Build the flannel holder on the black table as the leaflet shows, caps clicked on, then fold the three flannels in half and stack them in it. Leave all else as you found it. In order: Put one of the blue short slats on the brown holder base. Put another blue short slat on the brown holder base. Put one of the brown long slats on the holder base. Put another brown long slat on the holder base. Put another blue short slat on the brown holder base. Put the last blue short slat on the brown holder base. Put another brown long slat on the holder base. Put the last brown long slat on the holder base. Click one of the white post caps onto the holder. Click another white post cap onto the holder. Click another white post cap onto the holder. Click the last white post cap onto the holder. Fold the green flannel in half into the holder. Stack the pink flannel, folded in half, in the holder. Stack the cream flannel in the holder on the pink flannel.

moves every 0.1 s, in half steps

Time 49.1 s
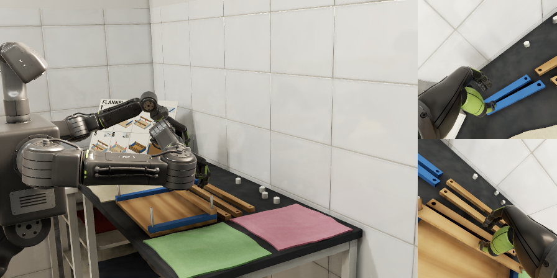C512 R488616621501600498588499547033t515523624i524570625m507571625r490541566l478540559e480578535 L470604699500600500413500452031t515476624i524430626m507430625r490460566l478461559e375578686

R551492531503498502500l501499501
R562504533
R570512535
R572514536
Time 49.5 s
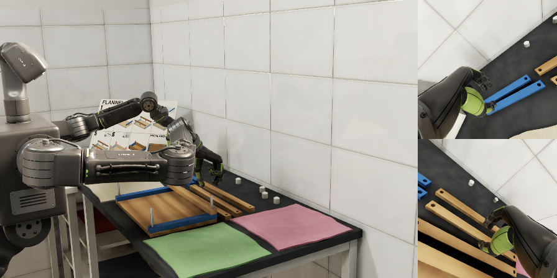C512 R501617629500600499588500548033t515523624i524570625m507571625r490541567l479539560e479577540 L470604699500600500412500452031t515476624i524430626m507430625r490460566l478461559e375578686

R564522534
R549536527
R532542517
R513536506
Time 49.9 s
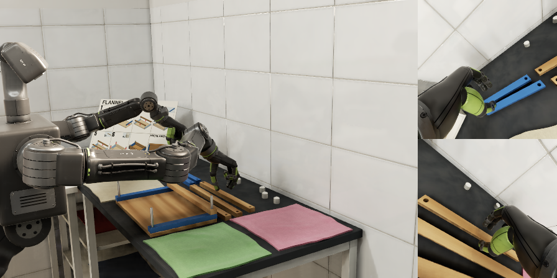C512 R512624636500600499588500548033t515523624i524570625m507571625r490541567l479539560e475578548 L470604699500600500413500452031t515476624i524430626m507430625r490460566l478461559e375578686

R501528498503500499500
R498524496
R499518497500500500500
hold
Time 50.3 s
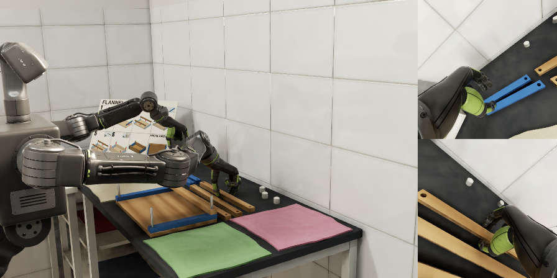C512 R513629636500600500588500548033t515523624i524570625m507571625r490541567l479539560e475581548 L470604699500600500412500452031t515476624i524430626m507430625r490460566l478461559e375578686

hold
hold
Rt500505500i500495500m500495500
hold
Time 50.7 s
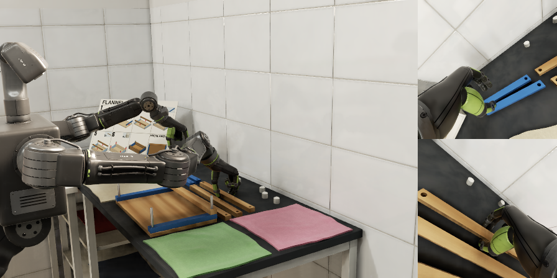C512 R513630636500600500588500548028t515525624i524568625m507568625r490541567l479539560e475581548 L470604699500600500413500452031t515476624i524430626m507430625r490460566l478461559e375578686

Rt500505500i500495500m500495500
Rt500504500i500495500m500495500
Rt500504500i500495500m500495500
Rt500504500i500495500m500495500
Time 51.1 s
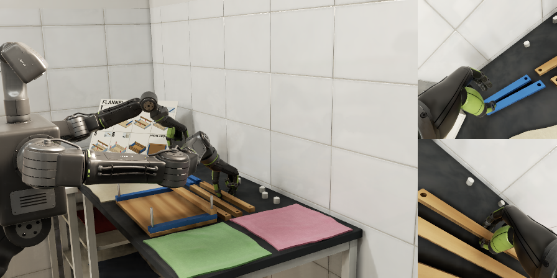C512 R513629636500600500588500548019t515529625i524563626m507563626r490541567l479539560e475581548 L470604699500600500413500452031t515476624i524430626m507430625r490460566l478461559e375578686

Rt500505499i499497499m499498499r500500499l500500499
Rt501515495i499494497m499494496r500500497l500500498
Rt503524491i498489496m499490495l501500497
Rt503525491i498488496m500489495r500500497
Ri498487496m499488495r500500497l501501497
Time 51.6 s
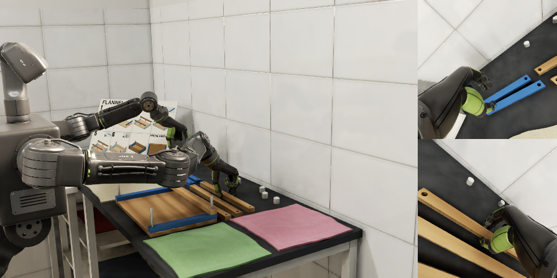C512 R513630636500600500588500548016t515531624i524563625m506563625r490540564l479539557e475581548 L470604699500600500412500452031t515476624i524430626m507430625r490460566l478461559e375578686

Rr500500497
Rm499488495r500500497l500500498
Rr500500497l500500498
hold
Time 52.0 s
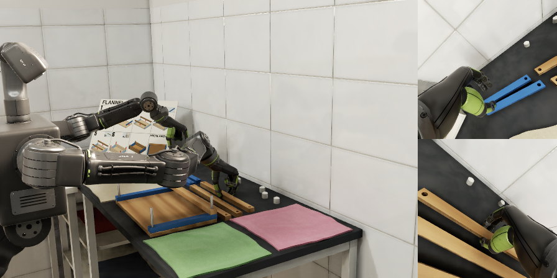C512 R513630636500600500588500548016t515531624i523562625m506562625r490540560l479539554e475581548 L470604699500600500412500452031t515476624i524430626m507430625r490460566l478461559e375578686

R499494497r500501497l500501498
R499482497
R498468496
R490454494t502524491r499501499l500501499e503490499
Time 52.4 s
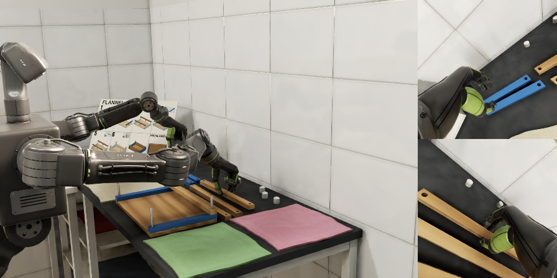C512 R513627636500600500588500548016t515531624i523562625m506562625r490541557l479540552e475580548 L470604699500600500412500452031t515476624i524430626m507430625r490460566l478461559e375578686

R483444490e505484491
R479440488
R479442485r500501499l500501499
R473452479
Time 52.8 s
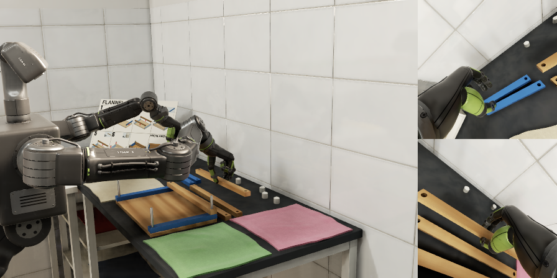C512 R509615634500600500588500548016t515531624i523562625m506562625r490542557l478542551e477575545 L470604699500600500412500452031t515476624i524430626m507430625r490460566l478461559e375578686

R466462475499502497500
R464466471
R461468472499502497500
R462466470
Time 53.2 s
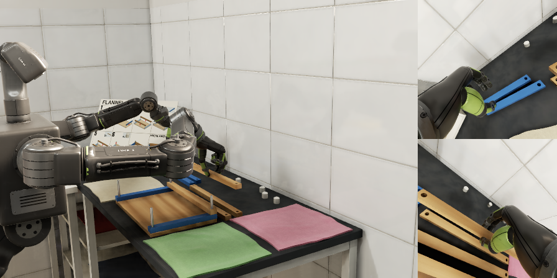C512 R501607629502600500588498547016t515531624i523562625m506562625r490543556l478542551e479572540 L470604699500600500412500452031t515476624i524430626m507430625r490460566l478461559e375578686

R459468471498502499500
R445478464
R429490459
R422496455e505514477
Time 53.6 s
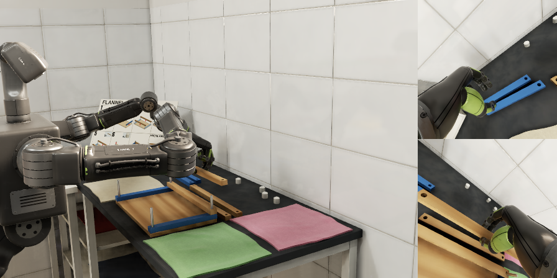C512 R490603621503600500589497546016t515531624i523562625m506562625r490543556l478542551e481570535 L470604699500600500412500452031t515476624i524430626m507430625r490460566l478461559e375578686

R419498456e503514483
R421500457e503502488
R421500457e506474487
R419498456e503448488 Le500498500
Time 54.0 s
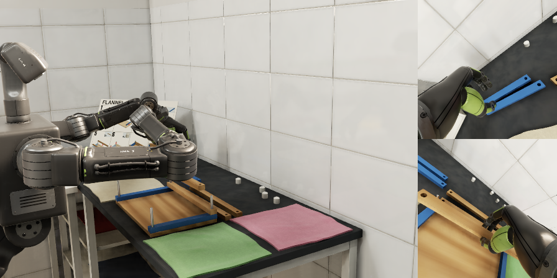C512 R473603612503600500589497546016t515531624i523562625m506562625r490543556l478542551e481570532 L470604699500600500413500452031t515476624i524430626m507430625r490460566l478461559e375578686

R419498456e499434495
R419500456e494424499
R423502458e490424505
R436500466e487436511
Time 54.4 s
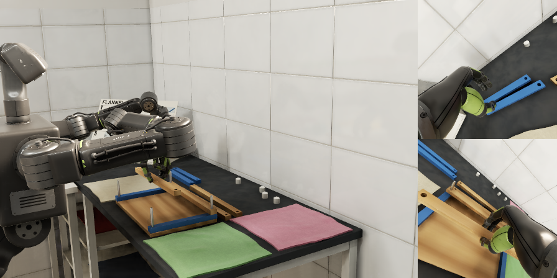C512 R456604603503600500589497546016t515531624i523562625m506562625r490543556l478542551e480555531 L470604699500600500412500452031t515476624i524430626m507430625r490460566l478461559e375578687

R451502473e488454512
R459506475e491474511
R460504478e488472516
R458504477e487468518
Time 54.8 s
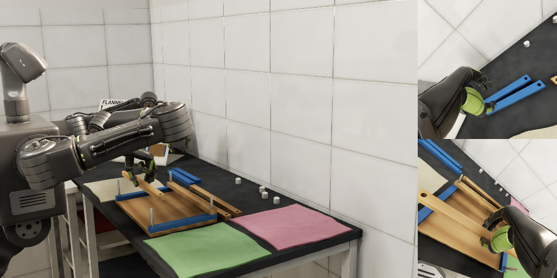C512 R446605597503600499589498546016t515531624i523562625m506562625r490543556l478542551e478546534 L470604699500600500413500452031t515476624i524430626m507430625r490460566l478461559e375578687

R460502478e489476519
R476500486
R492500493
R499498497
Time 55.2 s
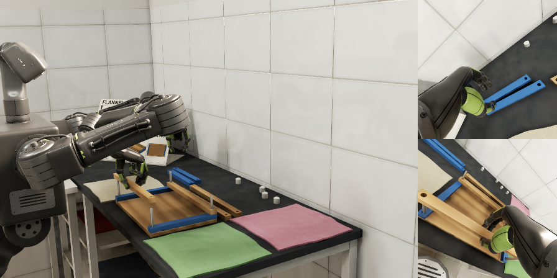C512 R441605594503600499589498546016t515531624i523562625m506562625r490543556l478542551e476543536 L470604699500600500413500452031t515476624i524430626m507430625r490460566l478461559e375578687

hold
hold
hold
R498498499
hold
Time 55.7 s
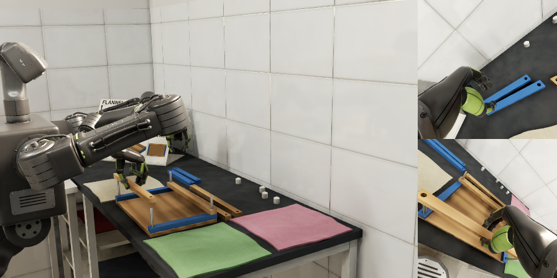C512 R441605595503600499589498546016t515531624i523562625m506562625r490543556l478542551e476543537 L470604699500600500412500452031t515476624i524430626m507430625r490460566l478461559e375578687

R498498499
hold
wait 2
R499502495502500501500
R500508493503500502500
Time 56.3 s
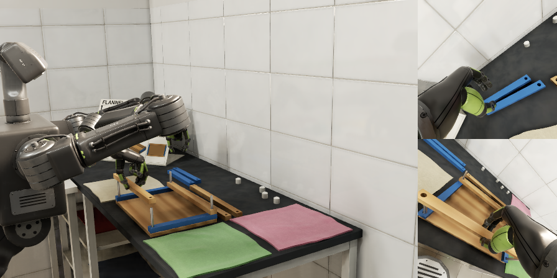C512 R441606595502600500589498546016t515531624i523562625m506562625r490543556l478542551e476544537 L470604699500600500413500452031t515476624i524430626m507430625r490460566l478461559e375578687

R501510494503502502500
R500508496502502504500
R499504497
hold
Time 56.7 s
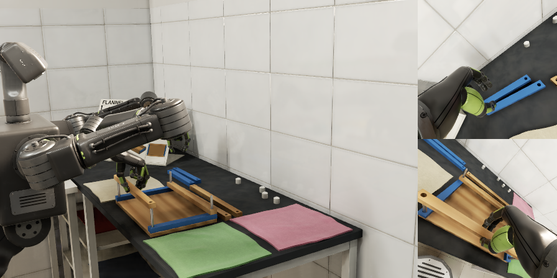C512 R441608594500600501589499546016t515531624i523562625m506562625r490543556l478542551e477546535 L470604699500600500412500452031t515476624i524430626m507430625r490460566l478461559e375578687

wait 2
R499498497501500498500
R498500496
R498504496501500498500
R499508497
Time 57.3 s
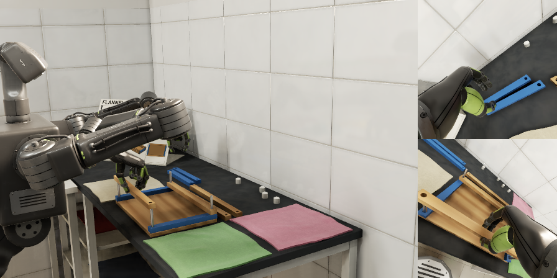C512 R441609594501600502589498546016t515531624i523562625m506562625r490543556l478542551e477546536 L470604699500600500413500452031t515476624i524430626m507430625r490460566l478461559e375578687

R499508497t502524491i498487495m500489496
R499508497
R499508497
R499506497
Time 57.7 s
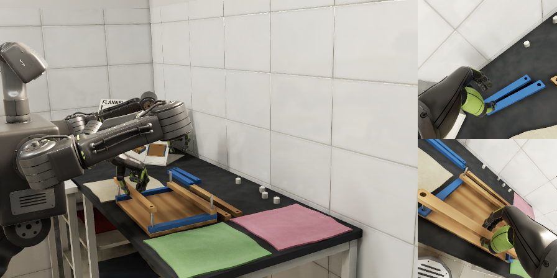C512 R441611594501600502589498546016t514531624i523562625m507562625r490543556l478542551e477547537 L470604699500600500413500452031t515476624i524430626m507430625r490460566l478461559e375578687

R499502497
hold
hold
R499502497
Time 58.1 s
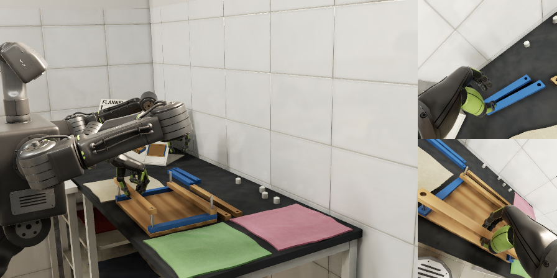C512 R441611594501600502589498546016t514531624i523562625m507562625r490543556l478542551e478548537 L470604699500600500412500452031t515476624i524430626m507430625r490460566l478461559e375578687

R499504497
R501504498
R501506498
R499518497
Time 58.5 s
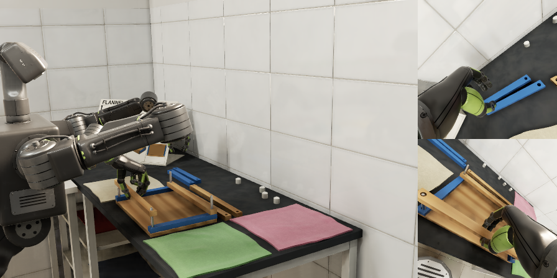C512 R441613594501600502589498545016t514531624i523562625m507562625r490543556l478542551e478549537 L470604699500600500413500452031t515476624i524430626m507430625r490460566l478461559e375578687

R499532497
R499538497
R499534497503498499500
R499526497
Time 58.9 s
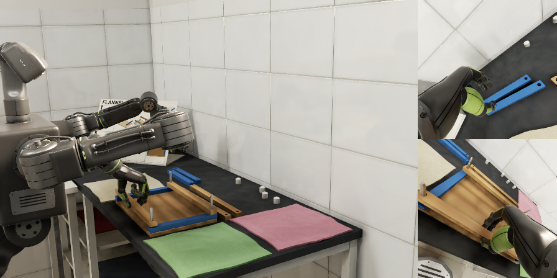C512 R441621594501600502589498546016t515531624i523562625m507562625r490543556l478542551e478554539 L470604699500600500413500452031t515476624i524430626m507430625r490460566l478461559e375578687

R499518497
R498508499500500500500
R499504497
R499504497
hold
Rt502518494i499490497m499492497
R499502497t501506498i500497499m500497499
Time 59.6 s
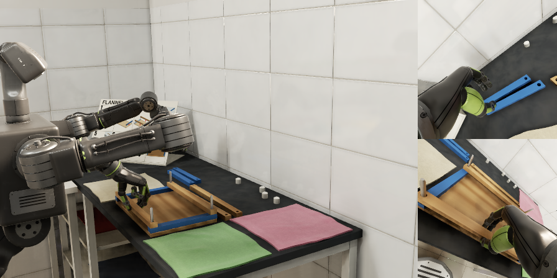C512 R441623594502600503589497546016t514531624i523562625m506562625r490543556l478542551e479555539 L470604699500600500413500452031t515476624i524430626m507430625r490460566l478461559e375578687

R499496497t500499500i500501500m500501500
R499478497t500497500i500503500m500503500
R499460497t500496500i500505500m500505500
R498466496t500494500i500507500m500507500r500500503l500498503
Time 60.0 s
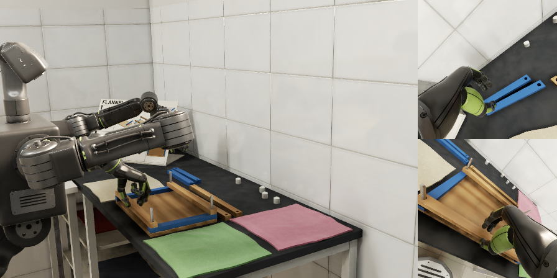C512 R441619594501600502589498546023t514527624i524565625m506565625r490543556l478542551e478552538 L470604699500600500412500452031t515476624i524430626m507430625r490460566l478461559e375578687

Ri500505500r500499504l500499503
Rt500497500m500503500r500498507l501498505
Rt501500500r500499504l501499502
Rr500501503l500500502
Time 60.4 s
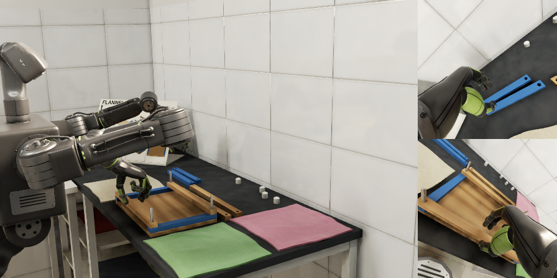C512 R441617594501600502589498546032t515523624i524570625m507571625r490541562l478540555e478551538 L470604699500600500413500452031t515476624i524430626m507430625r490460566l478461559e375578687

Rr500500502l501499503
R508484495r500500502 L501500498
R523460486499498502500l501499503 L504508500
R533442480496496502500r500500501 L507514500
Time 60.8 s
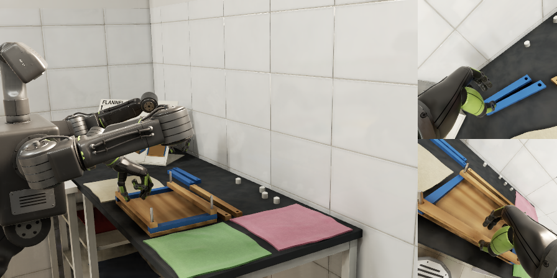C512 R443613593501600502588498547032t515524624i524570625m507571625r490541565l479539558e479549533 L470605700500600500413500452031t515476624i524430626m507430625r490460566l478461559e375578686

R537438478496496502500r500499501l500500501 L507514500
R540450468497500501500 L506514501
R546468451500506500500 L505514503
R552480438500508500500 L508514502
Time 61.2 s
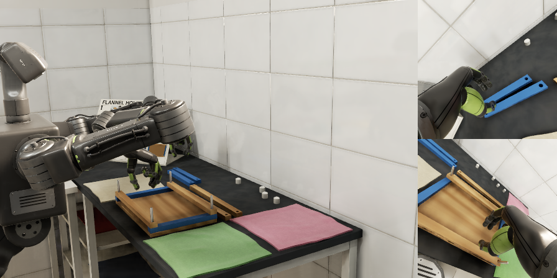C512 R453603586500600500589500546032t515524624i524570625m507571625r490540566l479539559e480545516 L472609700500600500413500452031t515476624i524430626m507430625r490460566l478461559e376579686

R555482433500510500500 L509514501
R554482430500510500500 L507514500
R553482432500510500500 L506514501
R553482432500510500500e468514401 L506514501
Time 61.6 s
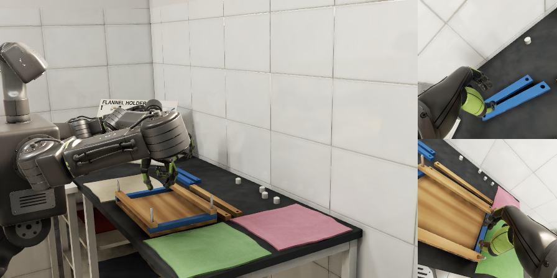C512 R465600572500600500592500540032t515524624i524570625m507571625r490540566l479539559e477548493 L474612701500600500412500452031t515476624i524430626m507430625r490460566l478461559e378581685

R553484432498510499500e465516407 L508514502
R555484433498512499500e463520417 L507514504
R554482434500512500500 L506514501
R554482434500510500500 L506514501
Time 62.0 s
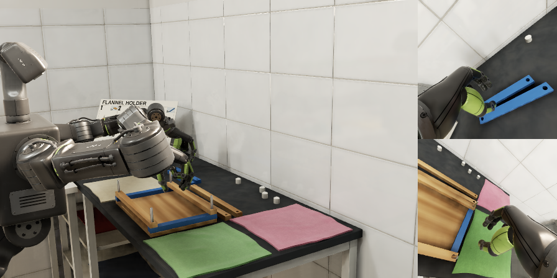C512 R477596558499600500595501532032t515524624i524570625m507571625r490540566l479539559e469552474 L476616702500600500413500452031t515476624i524430626m507430625r490460566l478461559e379582684

R555484433501510498500 L508514502
R555484433499510497500 L507514504
R552484433498510499500 L505516503
R551482435500510500500 L503516502
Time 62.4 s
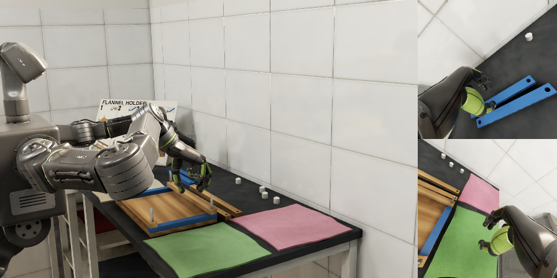C512 R489593543500600500597500525032t515524624i524570625m507571625r490540566l479539559e460558461 L477620702500600500412500452031t515476624i524430626m507430625r490460566l478461559e381584683

R553482436500510500500 L502516501
R554482434498510499500 L500516500
R554484434498512499500 L498518499
R540488449 L498518499
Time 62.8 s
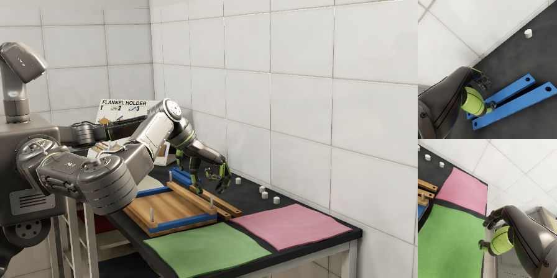C512 R502590529499600500598501517032t515524624i524570625m507571625r490540566l479539559e453562454 L478624702500600500412500452031t515476624i524430626m507430625r490460566l478461559e381585683

R517494475501504498500 L498518499
L497514501
hold
hold
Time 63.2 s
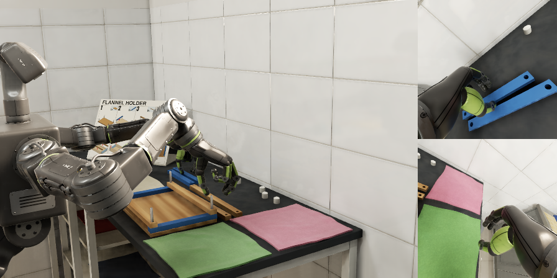C512 R504589526500600501599500516032t515524624i524570625m507571625r490540566l479539559e452563453 L478627702500600500412500452031t515476624i524430626m507430625r490460566l478461559e381587682

hold
hold
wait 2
R498496503 L498498503
hold
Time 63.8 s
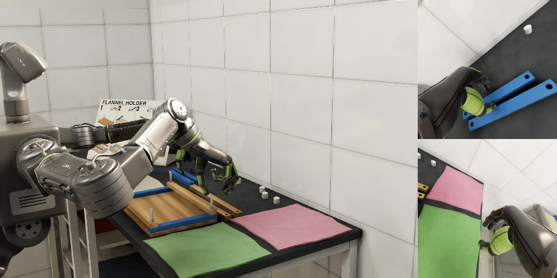C512 R504589526500600500599500516032t515524624i524570625m507571625r490540566l479539559e452563453 L478627703500600500413500452031t515476624i524430626m507430625r490460566l478461559e381587683

hold
hold
L502500501
L503500502
L505502503
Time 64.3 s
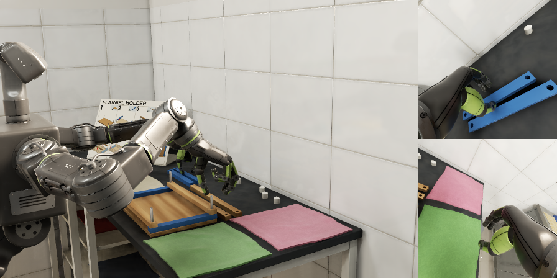C512 R504589526500600500599500516032t515524624i524570625m507571625r490540566l479539559e452563453 L478627703500600500412500452032t514477624i524430626m507430625r490460566l478461559e382587682

L506502506t501499500
L506504506
L504506505
L502508501
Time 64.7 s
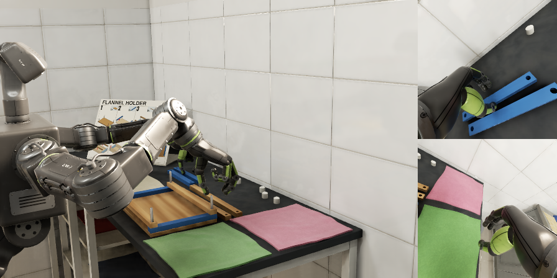C512 R504589526500600500599500516032t515524624i524570625m507571625r490540566l479539559e452563454 L480628704500600500412500452034t515479625i524430626m507430625r490460566l478461559e383587681

L499512502t501496500
L497514501t501495500
L497516501t501494500
hold
